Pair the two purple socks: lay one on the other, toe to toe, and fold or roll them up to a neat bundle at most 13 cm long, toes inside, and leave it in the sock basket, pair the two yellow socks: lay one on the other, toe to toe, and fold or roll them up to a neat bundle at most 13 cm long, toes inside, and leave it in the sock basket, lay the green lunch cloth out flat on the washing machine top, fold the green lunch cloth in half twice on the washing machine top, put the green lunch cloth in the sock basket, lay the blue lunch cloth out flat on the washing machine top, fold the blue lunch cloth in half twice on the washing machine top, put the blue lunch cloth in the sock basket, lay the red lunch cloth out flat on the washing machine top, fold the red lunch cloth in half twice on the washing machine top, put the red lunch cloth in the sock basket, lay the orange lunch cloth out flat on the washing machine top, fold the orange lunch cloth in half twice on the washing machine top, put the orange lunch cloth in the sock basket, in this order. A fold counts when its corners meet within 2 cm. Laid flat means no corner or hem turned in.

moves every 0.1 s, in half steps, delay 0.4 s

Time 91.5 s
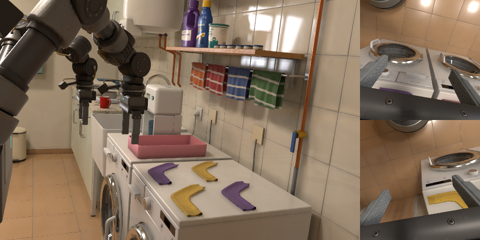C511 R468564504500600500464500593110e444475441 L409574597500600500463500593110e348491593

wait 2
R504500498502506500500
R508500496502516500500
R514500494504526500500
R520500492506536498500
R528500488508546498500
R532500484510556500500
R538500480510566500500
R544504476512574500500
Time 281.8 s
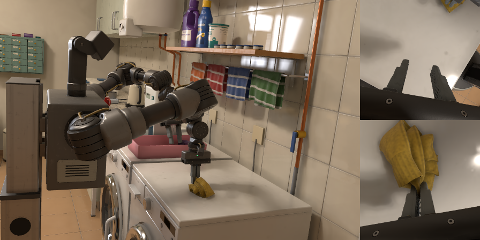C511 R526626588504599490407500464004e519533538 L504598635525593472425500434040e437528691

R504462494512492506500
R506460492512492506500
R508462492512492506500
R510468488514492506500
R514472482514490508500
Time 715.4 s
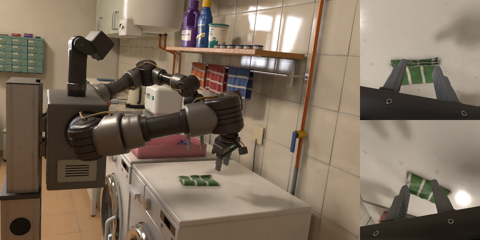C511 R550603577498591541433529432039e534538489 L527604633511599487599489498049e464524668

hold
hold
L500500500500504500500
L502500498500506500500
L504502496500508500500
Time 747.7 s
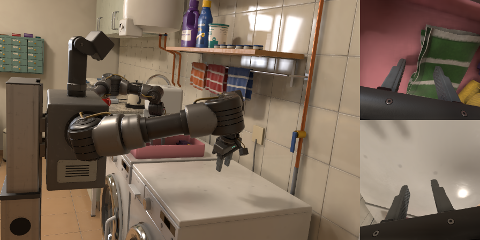C511 R550603575498591541430528434039e534538487 L481625711510599504593489536050e415544704

L496456500
L496452500500500498500
L496448502e488472494
L494450502502500498500e488462490
L494452500502500498500
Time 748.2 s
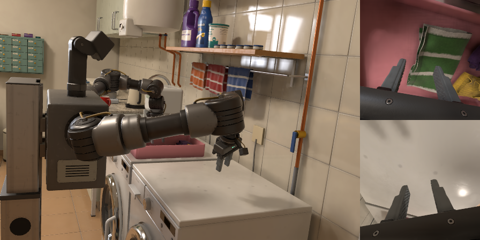C511 R550603575498591541430528434039e534538487 L481616711510599504593489536050e414539702

L494458500
L496468500500500498500
L498480502e496482494
hold
L500496500
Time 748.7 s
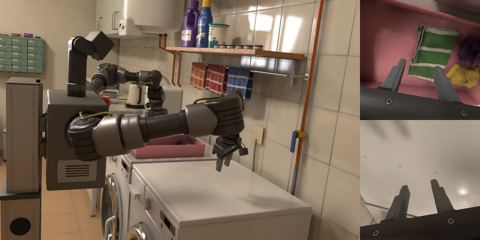C511 R550603575498591541430528434039e534538487 L480605711512599505592487536050e412532701

hold
hold
hold
R500498500 L502498494
R500494498498500498500 L506496488
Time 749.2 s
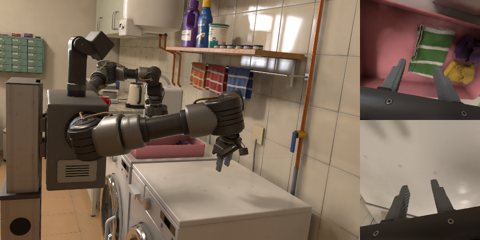C511 R550603575498591541430528434039e534538487 L479601712513599505592487536050e411529700

R500490498498502498500 L514492476502502498500
R498488500500504496500 L518488468502502496497
R498486500500504494500 L524484456502504494500
R498480500498506494500 L530480448502504494500
R498476500498506494500 L534476438502504492500
R498474500498508492500 L537476432502504492500
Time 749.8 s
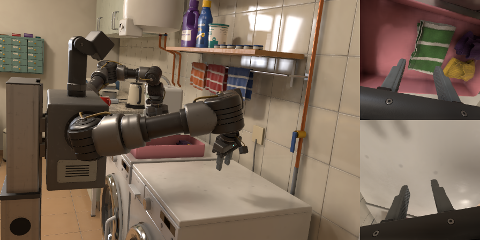C511 R550601575500592540430529435039e533537487 L481600708514599505592485536050e411529700

R496472500498508490500 L541474424502504490500
R496470502498508490500 L545470418502504490500e532468478
R496468502498510490500 L547468414502504490500
R496466500498510490500 L549466410502506490497
R498464500498510488500e484462508 L551468408502506490500
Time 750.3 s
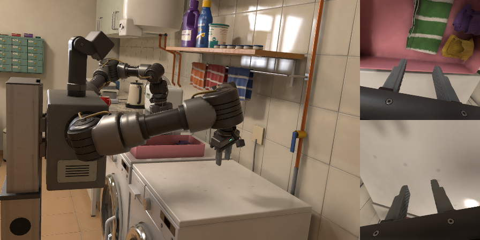C511 R549595575508592539428532438039e532532488 L490594692521598507592478532047e416525697

R498464500498510488500e480454510 L551466406502506488500
R496464500496510490500e478454512 L551466406502506488500
R496464500496510490500e478454512 L551464404502506488500
R496464500498510488500e478458512 L553466406502504490500
R498464500498510488500e476456510 L551468408502504490500
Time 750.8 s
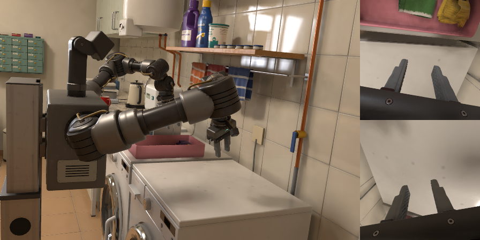C511 R549588575519591536427538443039e530526489 L502587672529595508591470528044e425518691

R496468500498508490500e474460512 L549470412502506490500
R496468500498508490500e472458514 L545468416502506488497
R496470500498508490500e472460512 L541470422502504490500
R496470500498508492500e474464514 L539472428504504490500
R498474500498508494500e478472512 L537476436504504492500
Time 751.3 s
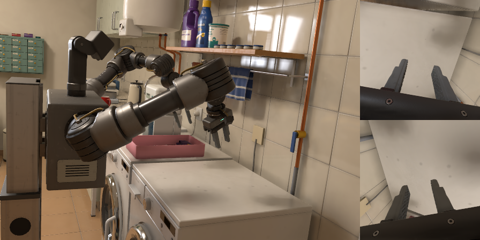C511 R548578575531590532426544449039e523513493 L516578646539592509589460523044e441508676

R500478500498506494500 L534478442502504492500
R498482500498506494500 L528482450
R498484500498504494500e482480508 L520486462500502496500
R498488500e484482506 L514490472500502496500
R498494500500502498500 L508494482
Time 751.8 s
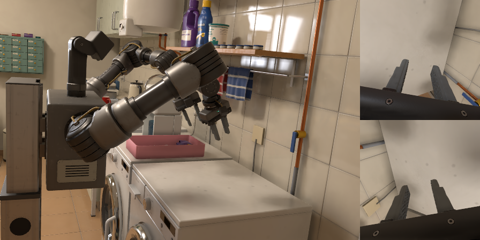C511 R547571575539588528426548454039e517505496 L526571628546588510586453518041e450503663

L504496492
L502500498
hold
hold
hold
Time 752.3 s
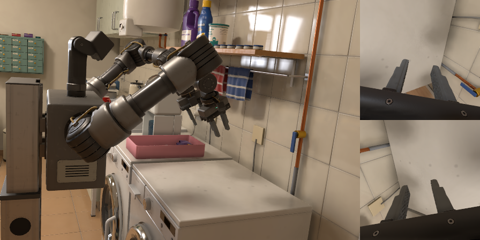C511 R547569575543587526426550455039e514501497 L529569621548587510585451518041e453501658

B500500502
B500500506
B500500513
B500500521
R498498504 B500500528
B500500535
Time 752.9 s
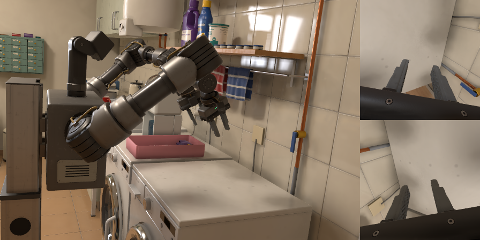C511 R547569575543587526426550455039e514501497 L529569622548587510585451518041e453502658

L498500502 B500500541
B500500547
L498498502 B500500552
B500500558
R498500502 B500500564
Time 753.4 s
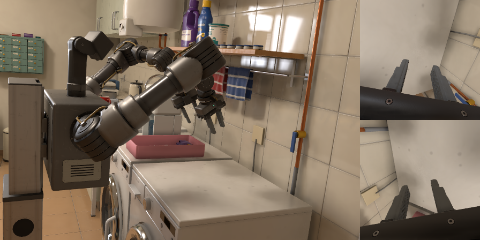C511 R543569592539587531432550447039e519501510 L520569635547587515583451527041e440502663

L498500502 B500500568
B500500572
B500500575
B500500580
B500500582
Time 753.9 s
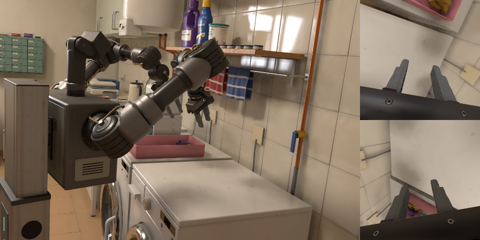C511 R529569621532587539445550433039e524501537 L497569659543587525575451545041e413502668

B500500583
B500500585
B500500588
R498498500 B500500586
B500500585
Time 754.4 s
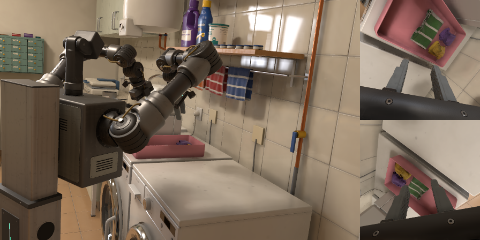C511 R505569651521587546464550421039e522501565 L464569680535587535560451563041e384502667

B500500584
B500500583
B500500582
B500500580
B500500576
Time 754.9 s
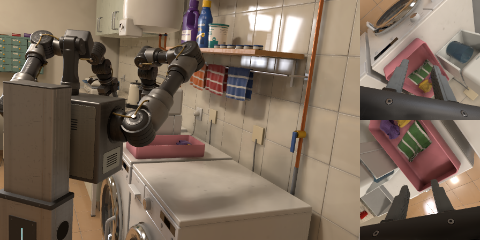C511 R462569680504587550494550414039e507501608 L414569692520587545535451580041e340502651

B500500572
B500500568
B500500563
R502500500 B500500558
B500500552
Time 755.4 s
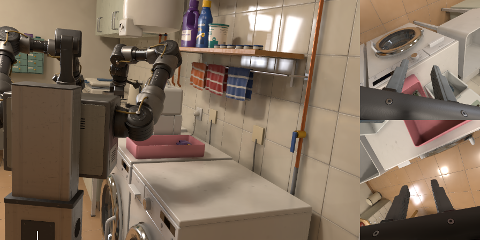C511 R421569691489587549519550415039e485501634 L372569689507587549511451586041e313502629

B500500546
B500500541
L502500500 B500500535
R502500500 L502500500 B500500527
R504500500 B500500520
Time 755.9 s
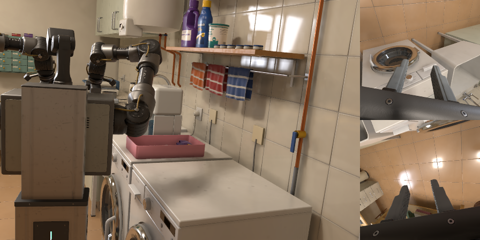C511 R393569692480587546534550421039e468501647 L345569680497587549494451587041e299502612

B500500513
R504500500 L504500502
B506500501
B518500500
B533500499
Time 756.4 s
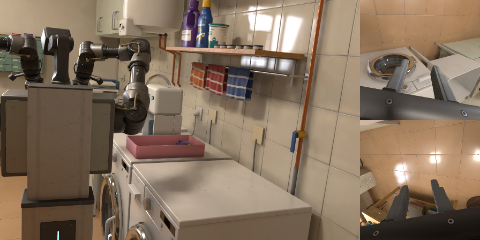C511 R378569690475587544543550425039e456501654 L331569673492587549485451586041e292502599

L496506510 B545500499
B555500499
B559500499
B559500499
B555500499
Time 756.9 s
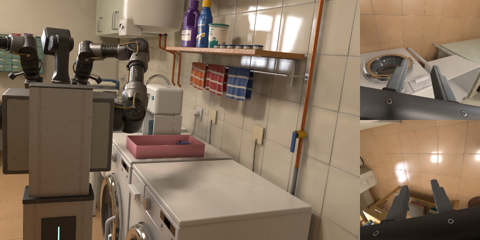C511 R373568701475586544543550425039e451501666 L327568684492587549485450585041e288502610

B546500500
B535500500
B521500500
B507500498
B500500494
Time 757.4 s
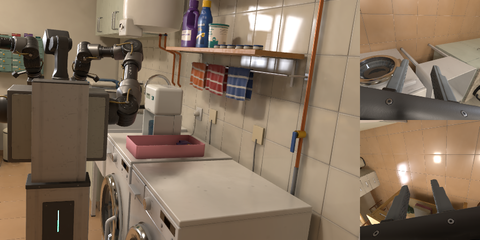C511 R364569730475587543543550425039e442502694 L317569713492587548485451586041e279502638

B499500488
B499500480
B500500473
R502502504 L502502504 B500500466
B500500460
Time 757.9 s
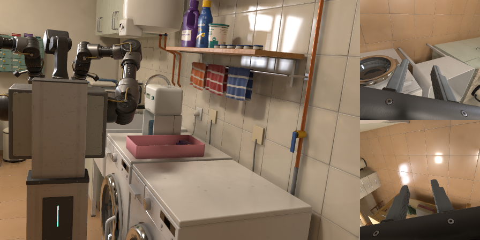C511 R365568734476586544542550424039e442501698 L318568718493587549486450586041e278502644

R504498496 B500500453
R504498498 L504498498 B500500448
B500500442
B500500437
B500500432
